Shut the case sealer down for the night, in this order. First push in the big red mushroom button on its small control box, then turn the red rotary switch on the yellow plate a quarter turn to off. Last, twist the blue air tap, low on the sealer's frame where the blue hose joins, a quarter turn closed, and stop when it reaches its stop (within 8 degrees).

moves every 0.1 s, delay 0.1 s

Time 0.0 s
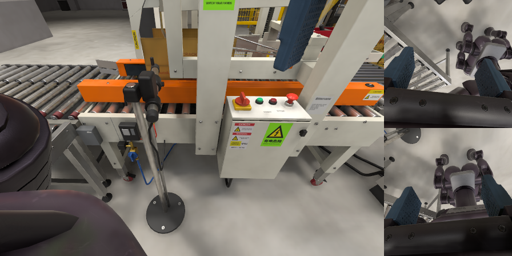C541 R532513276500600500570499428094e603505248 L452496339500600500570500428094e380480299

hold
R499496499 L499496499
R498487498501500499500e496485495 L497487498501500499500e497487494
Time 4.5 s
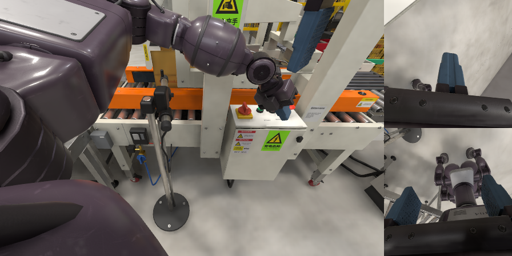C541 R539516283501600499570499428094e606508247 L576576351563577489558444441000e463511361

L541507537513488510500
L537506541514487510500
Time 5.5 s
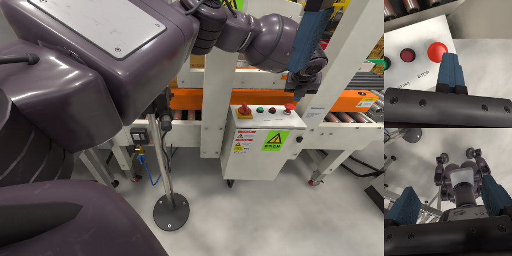C541 R539516284501600500570499428094e607508247 L601579386536586536586484452000e504513349

hold
hold
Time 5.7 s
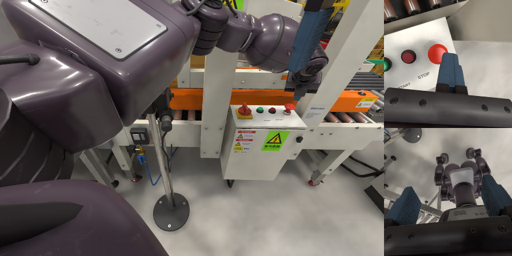C541 R539516284501600499570499428094e607508247 L601579386535586536587484452000e504513349

L500504503
L501508506
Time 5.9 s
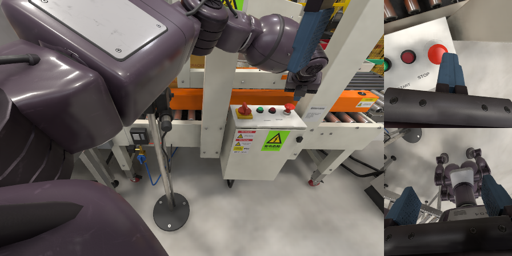C541 R539516284501600500570499428094e607508247 L601580387536586536587484453000e504513349

L502514509500500501500
L503515510
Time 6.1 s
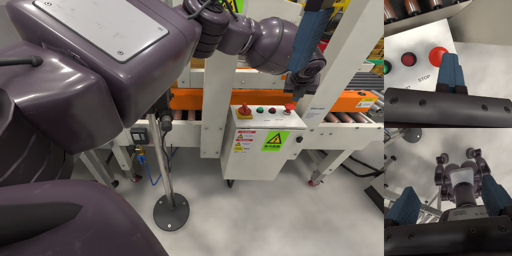C541 R539516284501600500570499428094e607508247 L601583388535587536587485452000e506516348

L503514509
L502512506
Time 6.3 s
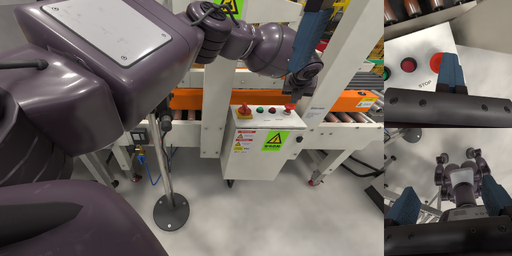C541 R539516284501600499570499428094e607508247 L602585390535587536587485453000e507519348

L500511503
L500509501
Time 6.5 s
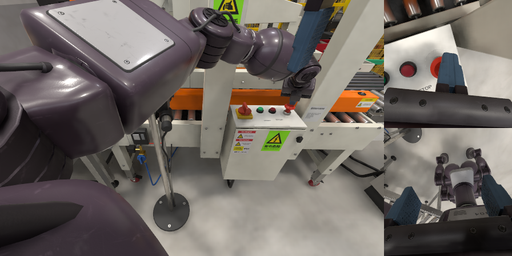C541 R539516284501600500570499428094e607508247 L602588391535587536587485452000e508520348

L500509501
L500513501
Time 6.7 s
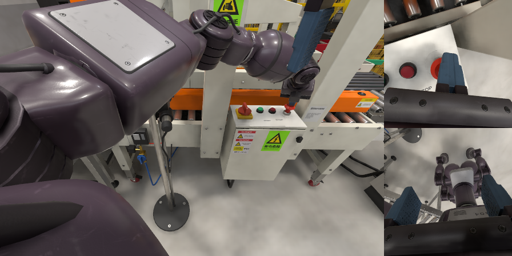C541 R539516284501600500570499428094e607508247 L602588391535586536587485452000e508521348

L500515501
L500515501
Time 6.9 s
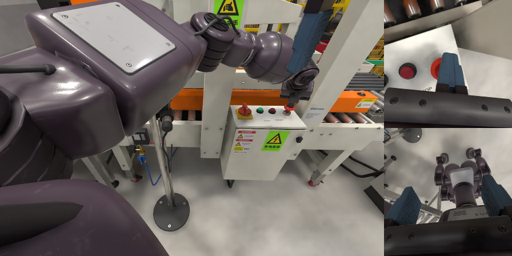C541 R540516284501600499570499428094e607508247 L602590391535587536587485452000e508522348

R500500501 L501502501500500500514
L501502501500500500505
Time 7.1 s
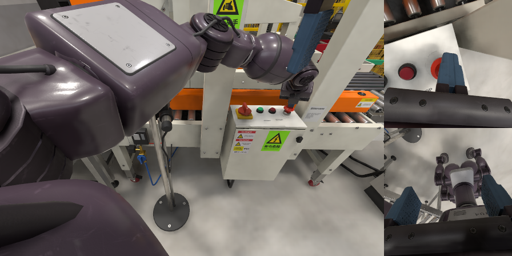C541 R539516284501600500570499428094e607508247 L602590391535587536587485453000e508522348

hold
hold
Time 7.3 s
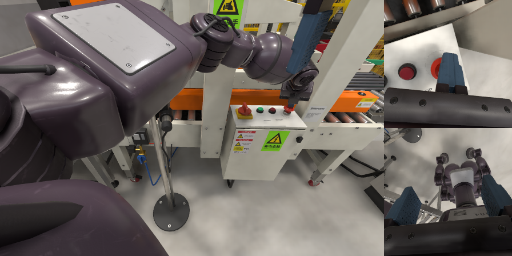C541 R539516284501600499570499428094e607508247 L602590391535587535587484452002e508522348

hold
L497503503
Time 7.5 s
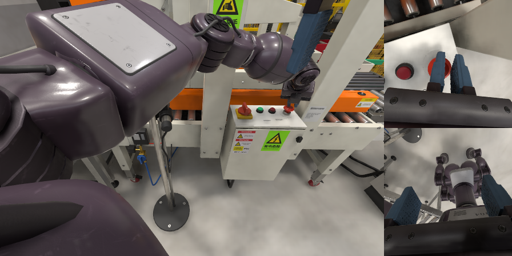C541 R539516284501600500570499428094e607508247 L602590391535587536587485453002e508522348

L501501500500500500506
L502497499
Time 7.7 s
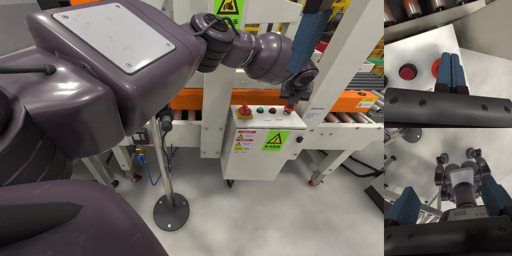C541 R539516284501600499570499428094e607508247 L602590391535587536587485453001e508522348

L501493499500500500509
R500500500 L501488496501497501500
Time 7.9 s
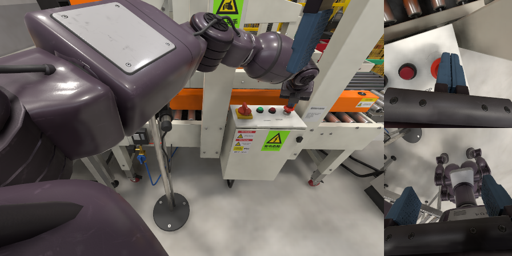C541 R539516284501600499570499428094e607508247 L602589391534587536587485453000e508522347

L500486493501494503520
L499492486501490505500
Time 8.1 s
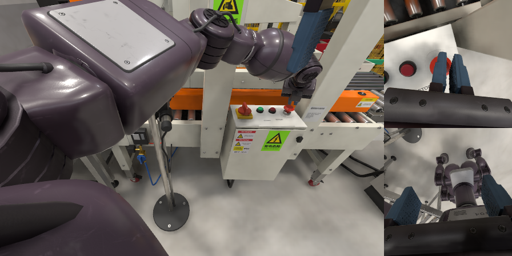C541 R539516284501600500570499428094e607508247 L602585389531587538589487456022e509519347

L496500483502487508514
L492505481505485509500
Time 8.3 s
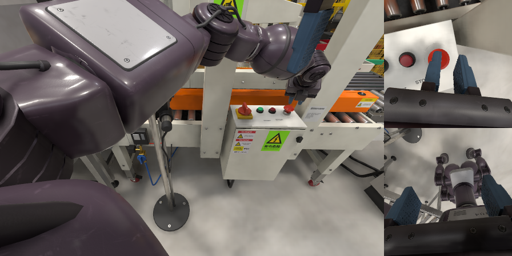C541 R539516284501600500570499428094e607508247 L601585386523588541593492464036e511517345

L486505482507484508510e511488490
L476506484509485508500
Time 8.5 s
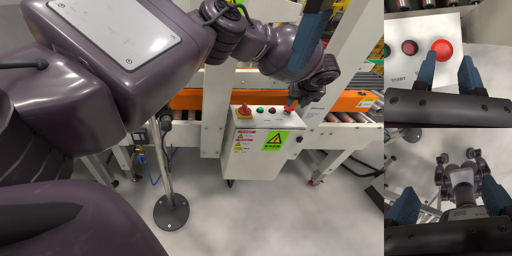C541 R539516284501600499570499428094e607508247 L599586382513587547597499475046e513515343

L468505487511487508500
L459506490511489507500
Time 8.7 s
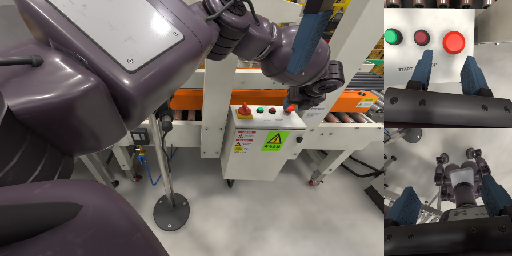C541 R540516284501600500570499428094e607508247 L595587380506585553598504482046e514514343

L451503494510490506500e482480510
L445499498508492505500e474478513
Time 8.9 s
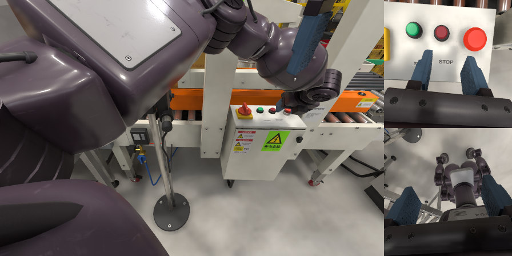C541 R540517284501600499570499428094e607508247 L586588378498580560599510490046e511510344

L444496501505495505500e469479514
L445495504502497504500
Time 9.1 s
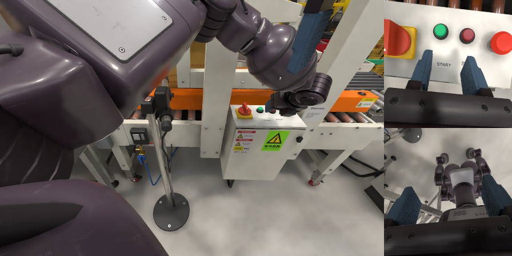C541 R539516284501600500570499428094e607508247 L572587377491576564599515496046e503503348

L449495505499497504500
L460495504
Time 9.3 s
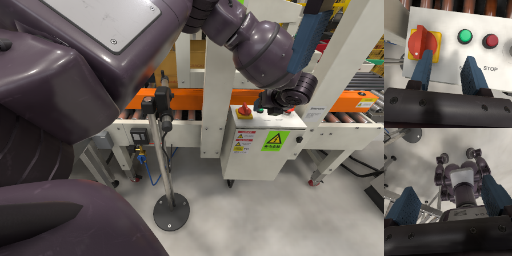C541 R540516284501600500570499428094e607508247 L561586378488576564599517498046e495500351

L474497503498499502500
L487498502
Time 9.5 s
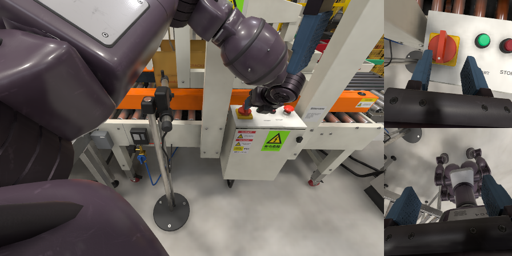C541 R540516284501600500570499428094e607508247 L556585378487576563598518499046e492499352

L495499501
hold
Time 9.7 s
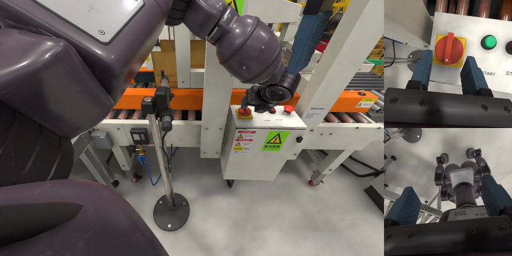C541 R539516284501600500570499428094e607508247 L554584379487577563598518499046e489499353

hold
L500502503500500501490
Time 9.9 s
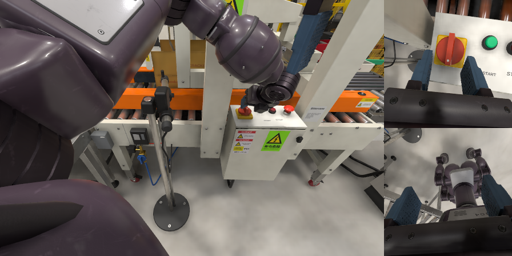C541 R539516284501600500570499428094e607508247 L553584379486577563598518499046e489499353

L500504508500500501488
L500507513
